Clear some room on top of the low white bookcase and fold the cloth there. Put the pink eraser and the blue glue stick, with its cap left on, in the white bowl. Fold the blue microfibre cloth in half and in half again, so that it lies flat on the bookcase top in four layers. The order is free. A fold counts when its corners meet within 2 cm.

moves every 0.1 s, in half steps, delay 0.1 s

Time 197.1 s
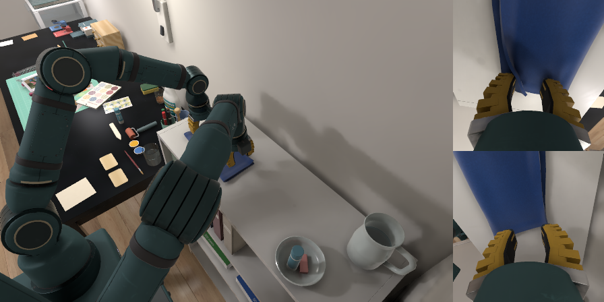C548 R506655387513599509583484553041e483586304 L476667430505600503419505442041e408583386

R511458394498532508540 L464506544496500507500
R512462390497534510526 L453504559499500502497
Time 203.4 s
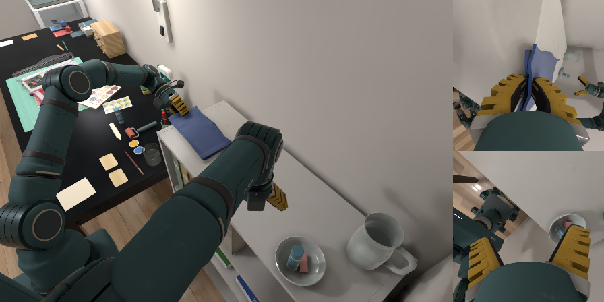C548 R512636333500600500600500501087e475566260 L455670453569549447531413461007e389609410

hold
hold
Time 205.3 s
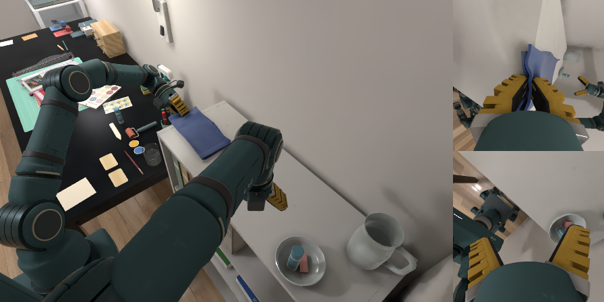C548 R512636333500600500600500501087e475566260 L455670453569549447531413461002e389609410

L509470489514500512500
L515450481522500517500
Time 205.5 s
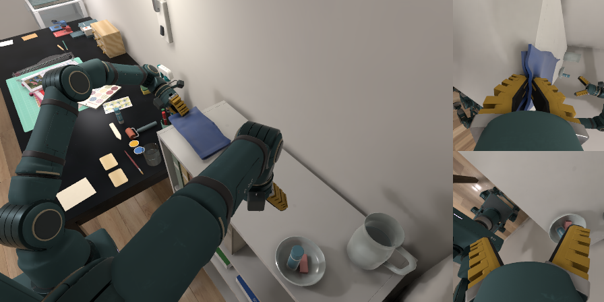C548 R512636333500600500600500501087e475566260 L455670453569550448532414460002e389608410

L515444477527500522500
L520440472530500524500
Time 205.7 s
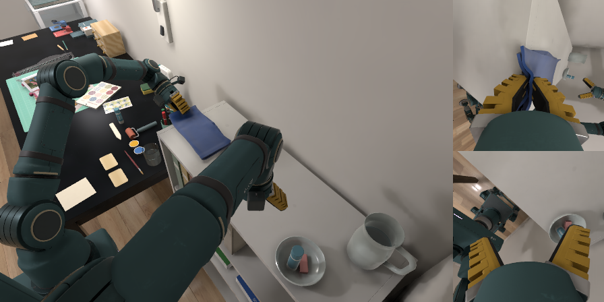C548 R512636333500600500600500501087e475566260 L457665451566558452537420454002e390602406

L523442467530500524500
L525450464530500524500
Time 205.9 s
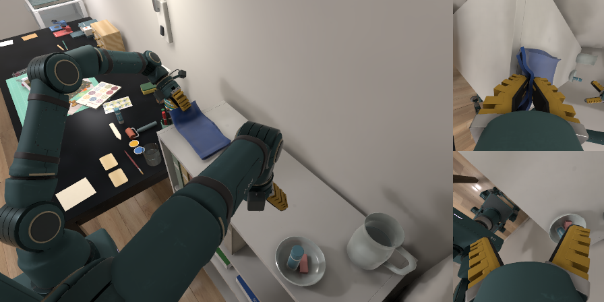C548 R512636333500600500600500501087e475566260 L459659449560568458543428446002e391594401

L528458463531500527500
L529464461531500527500
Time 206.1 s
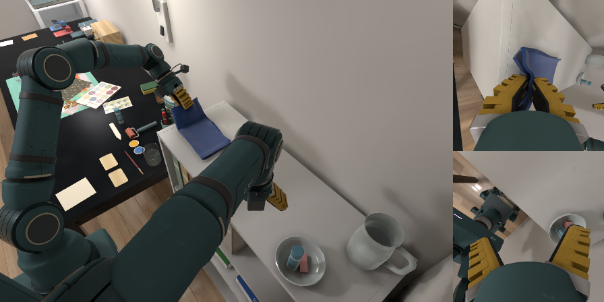C548 R512636333500600500600500501087e475566260 L461654445554577466549438439002e392587395

L531468458532500525500
L532474456532500525500
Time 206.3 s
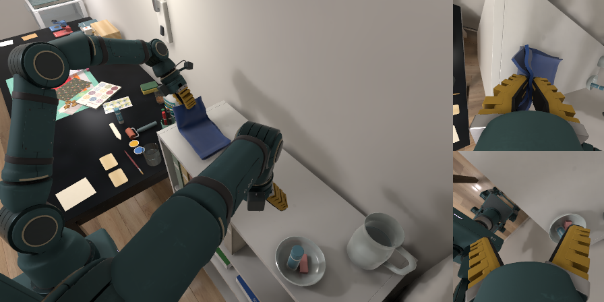C548 R512636333500600500600500501087e475566260 L464650441547585475554450432002e393581389

L533478454532500525500
L534488455531500527500
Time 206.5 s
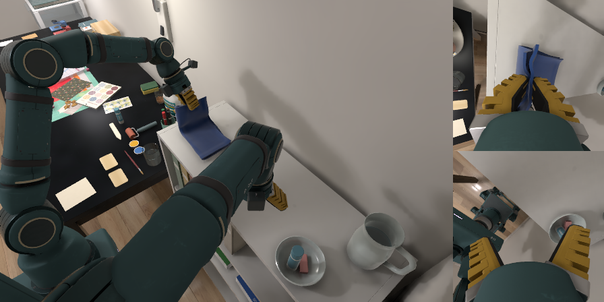C548 R512636333500600500600500501087e475566260 L467647436539591485558463428002e394577384

L534498455531500527500
L535506453531500527500
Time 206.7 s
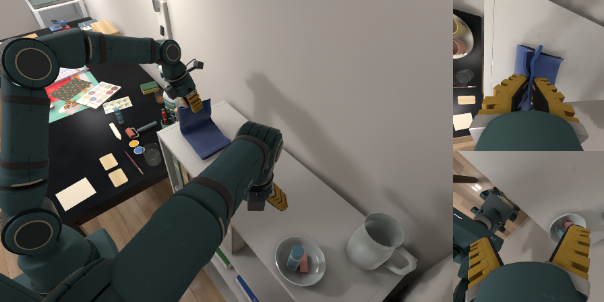C548 R512636333500600500600500501087e475566260 L470646432531595495561476424002e396574379

L533514454530500524500
L532520456530500524500
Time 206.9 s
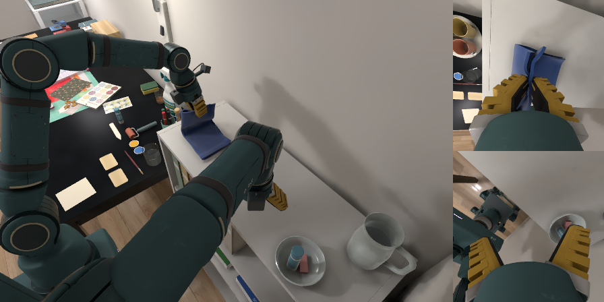C548 R512636333500600500600500501087e475566260 L474646427522597506562490422002e400572375

L530526459530500524500
L530530459529500526500
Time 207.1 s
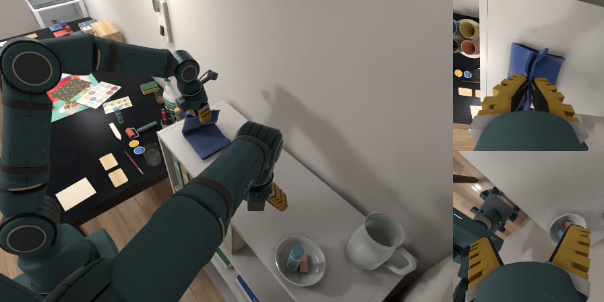C548 R512636333500600500600500501087e475566260 L477648423514598516563504422002e403572372

L526534462528500523500e561502461
L526542462525500521500
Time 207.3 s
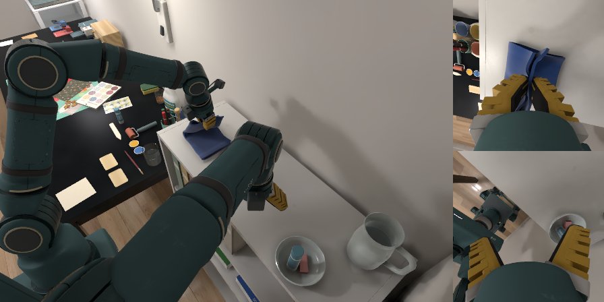C548 R512636333500600500600500501087e475566260 L480651418506596526562517423002e409571369

L527548460524500518500
L522546469521500516500
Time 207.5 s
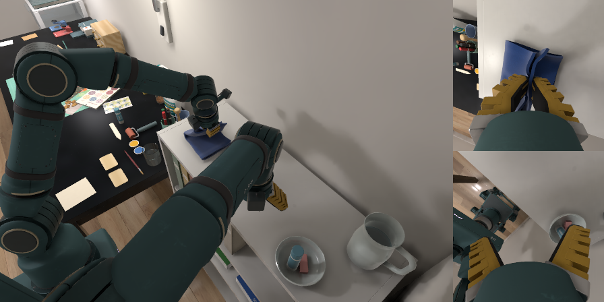C548 R512636333500600500600500501087e475566260 L483655414499594535560529425002e415572365

L517536478515500513500
L508518491508500507500
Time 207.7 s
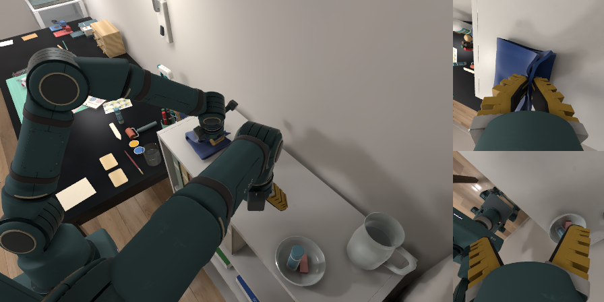C548 R512636333500600500600500501087e475566260 L486660411493590542558538428002e422573361

hold
hold
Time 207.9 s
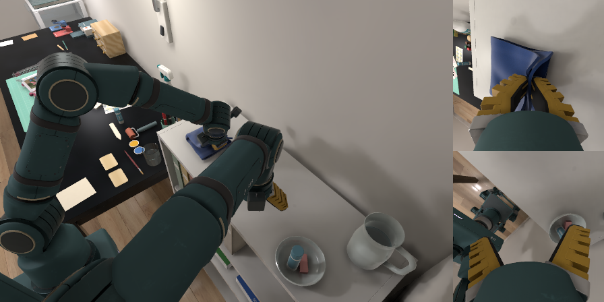C548 R512636333500600500600500501087e475566260 L487663410490589545557542429002e425575360

hold
hold
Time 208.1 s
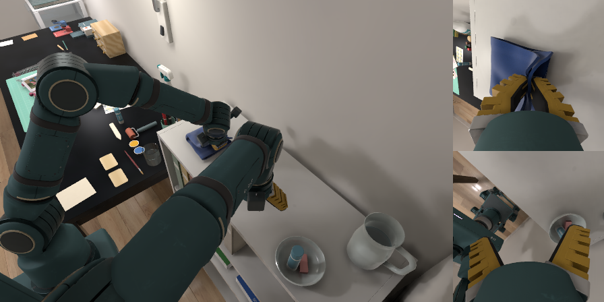C548 R512636333500600500600500501087e475566260 L487662410491589545557542429002e425575360

L500500500500500500528
hold
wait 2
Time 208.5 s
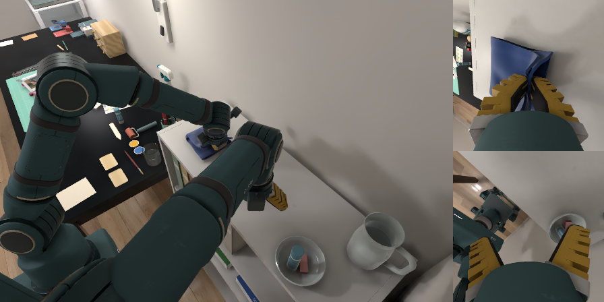C548 R512636333500600500600500501087e475566260 L487662410491589545557542429002e425575360

hold
hold
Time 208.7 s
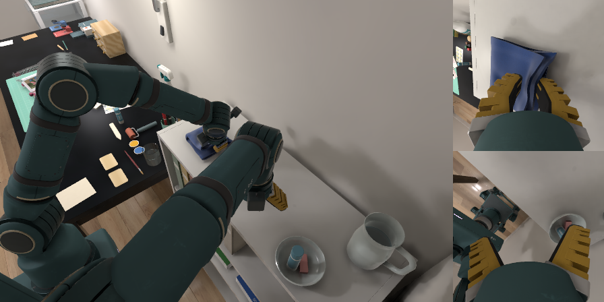C548 R512636333500600500600500501087e475566260 L487662410491589545557542429030e425574360

L501498498
L505480491
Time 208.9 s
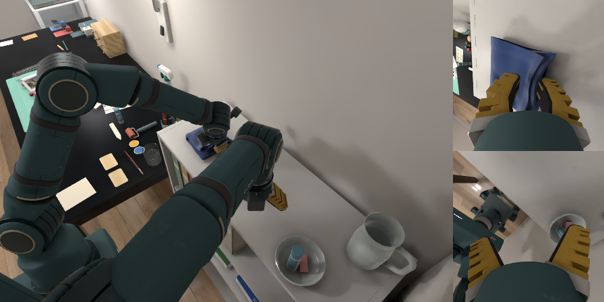C548 R512636333500600500600500501087e475566260 L487662410491589545557542429030e425574360

L510456483500500500540
L505430471497500498540
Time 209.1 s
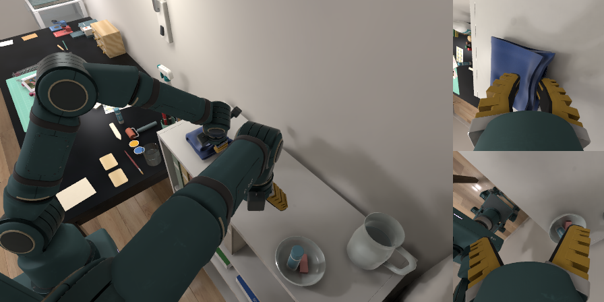C548 R512636333500600500600500501087e475566260 L487661409491589545557542429030e424574360

L492418461492500493540
L467418452485500487540
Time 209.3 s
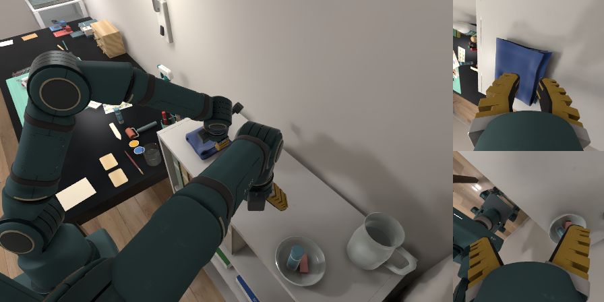C548 R512636333500600500600500501087e475566260 L488654406491589544557541429038e422572358

L444424444478500483524
L436432443476500482500
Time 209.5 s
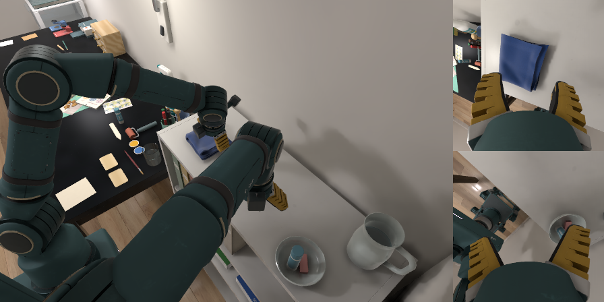C548 R513636333500600500600500501087e475566260 L485646401495591540559535427077e413568357

L439438445478500483500
L453452457482500487500
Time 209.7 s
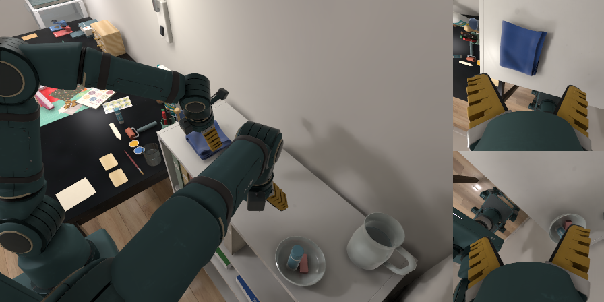C548 R512636333500600500600500501087e475566260 L478639396501595533561525424087e401564357

L468466471486500492500
L483484486
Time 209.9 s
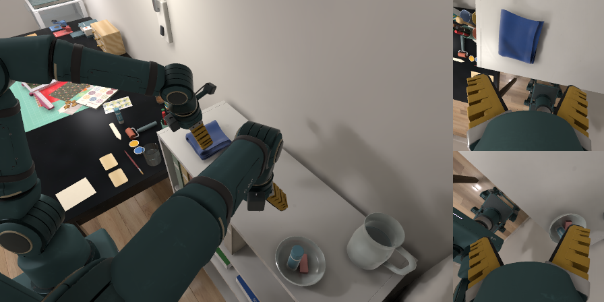C548 R512636333500600500600500501087e475566260 L473633391507596526562517423087e392563357

L496496495497500498500
hold
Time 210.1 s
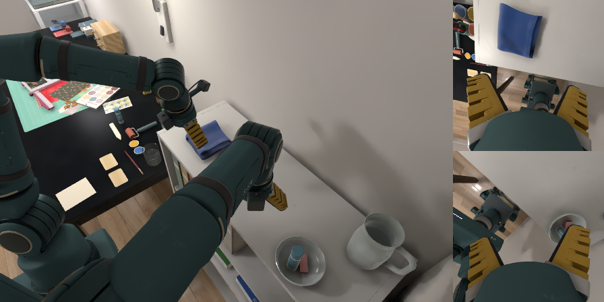C548 R512636333500600500600500501087e475566260 L471631389508597524562514422087e388562357

hold
L500500500
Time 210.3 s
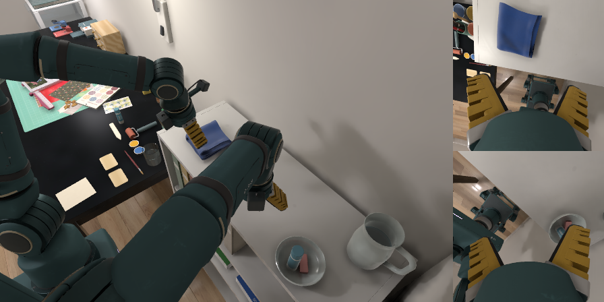C548 R512636333500600500600500501087e475566260 L471631389509597523562513422087e388562357

hold
hold
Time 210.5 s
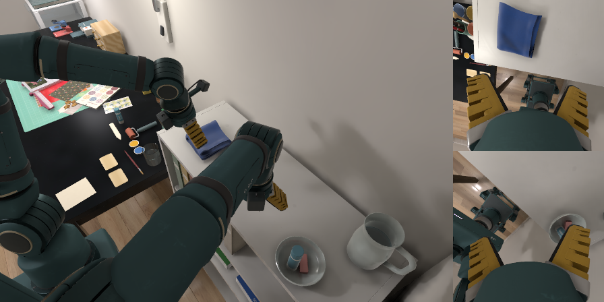C548 R512636333500600500600500501087e475566260 L471631389509597523562513422087e388562357

hold
hold
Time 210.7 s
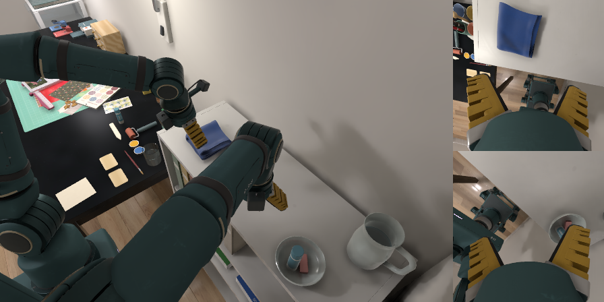C548 R512636333500600500600500501087e475566260 L471631389509597523562513422087e388562357

hold
hold
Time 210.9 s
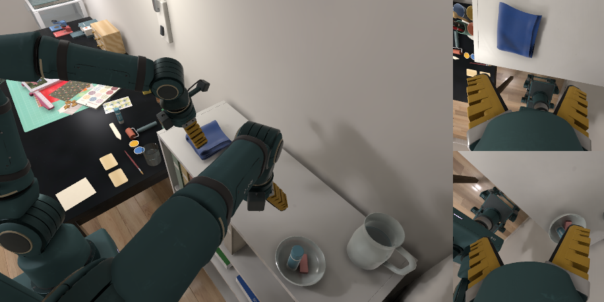C548 R512636333500600500600500501087e475566260 L471631389509597523562513422087e388562357

done
